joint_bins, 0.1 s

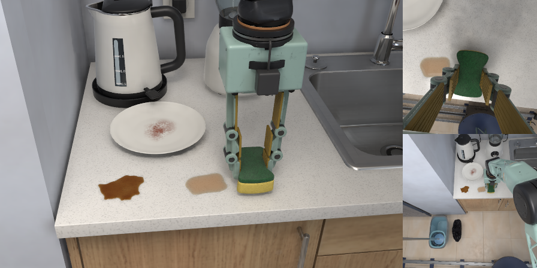R joints -16 54 86 -1 40 17, 882 241 41, 0 -1 -100, 0 -100 1, 44. Torso joints 244. Camera 265 406 530, 82 -10 -56, -11 -99 1

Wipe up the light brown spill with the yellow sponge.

128 128 128 128 128 128 60 128
